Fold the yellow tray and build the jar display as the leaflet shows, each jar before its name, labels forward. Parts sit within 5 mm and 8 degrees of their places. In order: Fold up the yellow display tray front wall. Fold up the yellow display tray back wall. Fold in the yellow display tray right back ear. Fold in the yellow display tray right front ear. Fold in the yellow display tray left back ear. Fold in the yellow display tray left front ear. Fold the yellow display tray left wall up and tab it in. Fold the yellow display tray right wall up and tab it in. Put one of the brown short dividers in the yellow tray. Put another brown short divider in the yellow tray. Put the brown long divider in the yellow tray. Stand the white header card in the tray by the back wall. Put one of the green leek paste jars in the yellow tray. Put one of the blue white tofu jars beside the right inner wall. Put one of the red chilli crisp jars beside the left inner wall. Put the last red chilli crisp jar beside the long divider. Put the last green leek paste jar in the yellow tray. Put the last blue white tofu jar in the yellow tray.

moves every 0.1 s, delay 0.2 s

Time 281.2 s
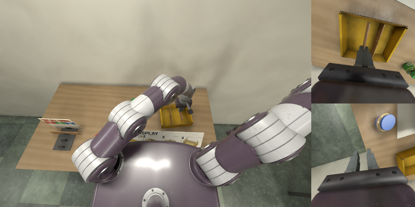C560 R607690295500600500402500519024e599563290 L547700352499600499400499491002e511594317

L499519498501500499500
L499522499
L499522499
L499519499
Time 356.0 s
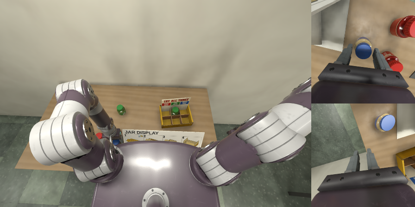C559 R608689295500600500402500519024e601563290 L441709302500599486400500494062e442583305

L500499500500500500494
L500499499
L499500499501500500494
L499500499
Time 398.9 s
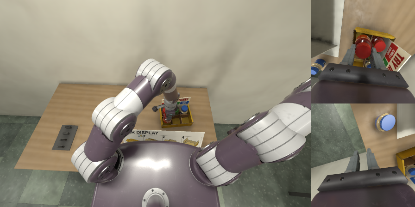C559 R608688295500600500402500519024e600562290 L523694339500600501490499600045e502574315

L499504498
L499505498
L499504499
L500503499
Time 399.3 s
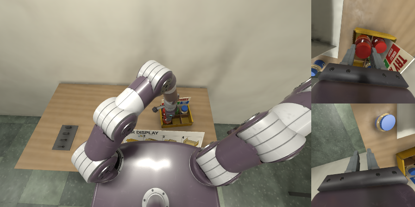C559 R608688295500600500402500519024e600562290 L523696339500600501490499600045e503576315

L500504499
L500504499
L499504499
L499504499
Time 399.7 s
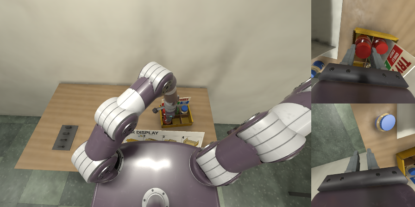C559 R608688295500600500402500519024e600562290 L524698339500600501490499600045e503578316

L499504500
L499504500
L499504499
L499504498
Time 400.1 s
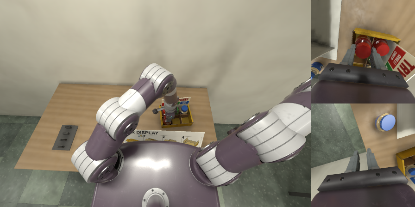C559 R608688295500600500402500519024e600562290 L524701339500600501490499600045e504580317

L500504499
L500504499
L499503499
L499503499
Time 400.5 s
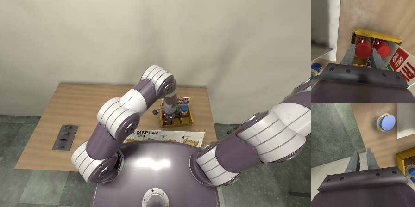C559 R608688295500600500402500519024e600562290 L524703339500600501490499600045e504582317

L499502500
L499502500
L498501500
L498501499
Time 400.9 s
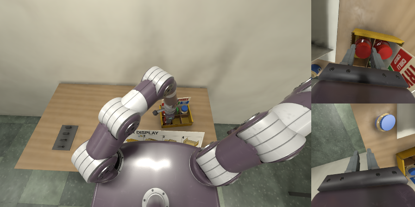C559 R608688295500600500402500519024e600562290 L524705339500600501490499600045e505584317

L499501499
L499501499
L499501499
L499501499
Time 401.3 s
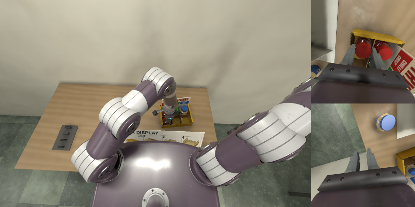C559 R608688295500600500402500519024e600562290 L524706339500600501490499600045e505585318

hold
hold
hold
hold
hold
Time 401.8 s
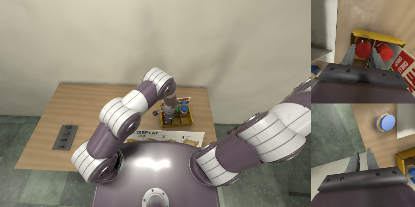C559 R608688295500600500402500519024e600562290 L524707339500600501490499600045e505585318

hold
hold
L499499499500500500514
L499499499500500500509
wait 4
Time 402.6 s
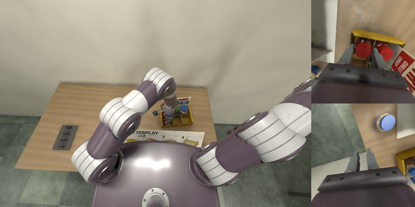C559 R608688295500600500402500519024e600562290 L524707339500600501490499600054e505585318

L499494499
L499489498
L499484498
L498481499
L493480499
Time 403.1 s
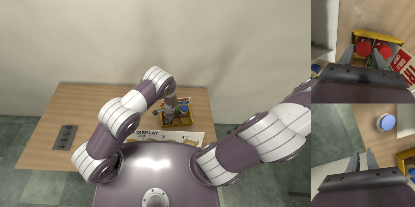C559 R608688295500600500402500519024e600562290 L524703339500600501490499600054e504582317

L486481499500499500500
L476484502500493500500
L467489505500487500500
L460494506500484500500
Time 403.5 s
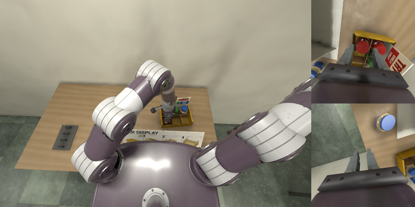C559 R607688295500600500402500519024e600562290 L518695340500600501486499599054e499574317

L456497507500483500500
L455497509500483500500
L454497511499483501500
L454496511500483501500
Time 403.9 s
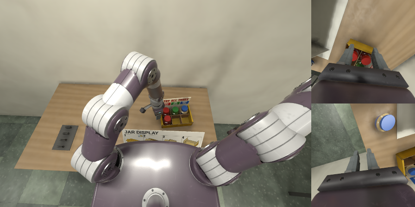C559 R608688295500600500402500519024e600562290 L500693343501600501463499593054e488570321

L456496510500483501500
L458496510500482501500
L460497510500482500500
L463501510500482500500
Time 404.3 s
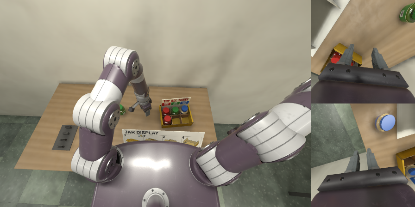C559 R608688295500600500402500519024e600562290 L482692348500600501440500580054e475569325

L464504510500482501500
L464505511500482501500
L465504512500482501500
L465504513501481500500
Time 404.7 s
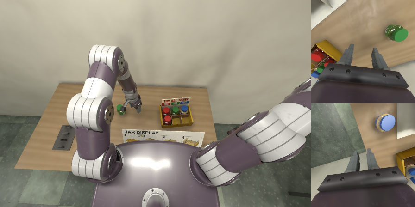C559 R608688295500600500402500519024e600562290 L467693353500600500421500561054e463570328

L465504513501481500500
L464505512500482501500
L464506511500483501500
L466509508500484500500
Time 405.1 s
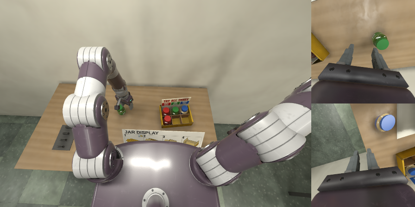C559 R608688295500600500402500519024e601562290 L452695359500600500407500537054e453573331

L471511506501486500500
L480512503501491501500
L489511501
L496507500
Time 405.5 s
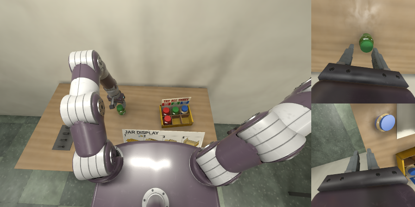C560 R608688295500600500402500519024e601562290 L440700362500600500402500519054e445579332

L499502499500500500500
hold
hold
L500504501500500500508
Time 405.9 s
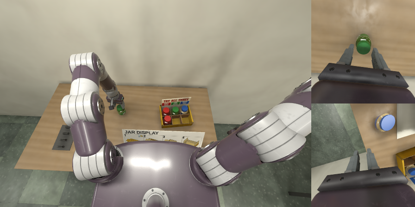C560 R608688295500600500402500519024e601562290 L439702362500600500402500518054e444580333

L500509503
L500511503
L499511502
L499509500
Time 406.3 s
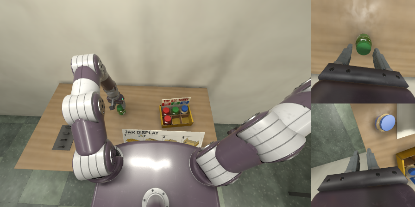C560 R608688295500600500402500519024e601562290 L439705363500600500402500518062e444584334

L500506499
L500503498
hold
hold
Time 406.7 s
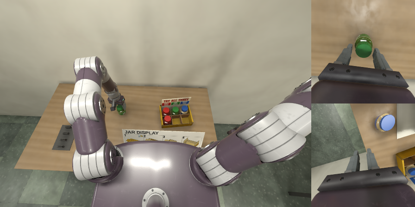C560 R608688295500600500402500519024e601562290 L439708363500600500402500518062e444587335

L499499499500500500494
hold
L500499500501500500494
hold
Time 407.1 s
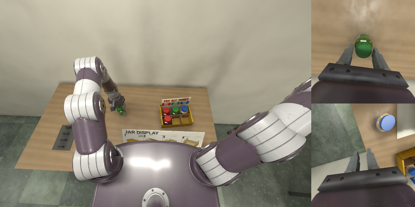C560 R608688295500600500402500519024e601562290 L439708363500600500402500518056e444586335

L500499499500500500494
hold
L499500499500500500494
hold
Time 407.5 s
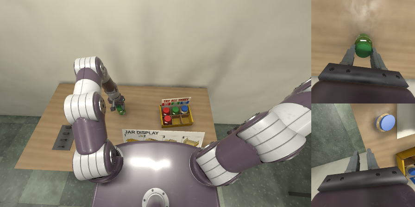C560 R608688295500600500402500519024e601562290 L439708363500600501402500518046e444586335

L499500499500500500494
hold
hold
L499490499
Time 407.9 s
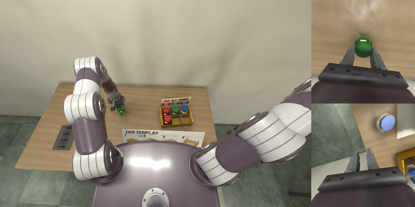C559 R608688295500600500402500519024e601562290 L439708363500600501402500518045e444586335

L500480498500501501500
L502474498500507500500
L505471496500513500500
L509472494500516500500
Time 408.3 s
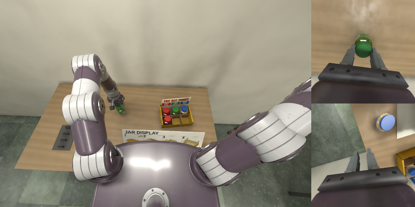C560 R608688294500600500402500519024e601562290 L440701363500600501402500522045e445580333

L514475492500518500500
L515481490500519500500
L515486488499518500500
L516489488499518500500
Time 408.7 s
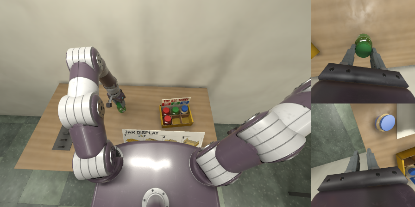C560 R608688295500600500402500519024e601562290 L445691360500600501412499547045e448571329

L518490489500519500500
L521491488500519500500
L523492488500519500500
L524493488500518499500
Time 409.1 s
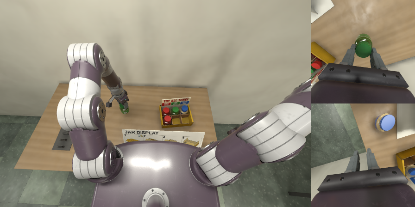C560 R608688295500600500402500519024e601562290 L453687355499600501428499569045e454566326

L525493488500518499500
L526494487500519500500
L526495487500518500500
L526495487499518500500
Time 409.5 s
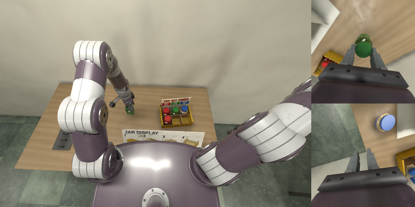C560 R608688295500600500402500519024e600562290 L464685350500600501450499587045e462562323

L526495489500519500500
L525496490500519499500
L524497491500518499500
L524497493500518500500
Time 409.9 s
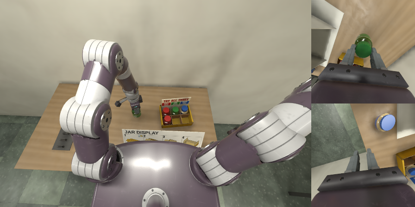C559 R608688295500600500402500519024e600562290 L475683345499600501476499597045e470561320

L523497494500518500500
L523497495500518499500
L522497495500519499500
L521497495500519500500
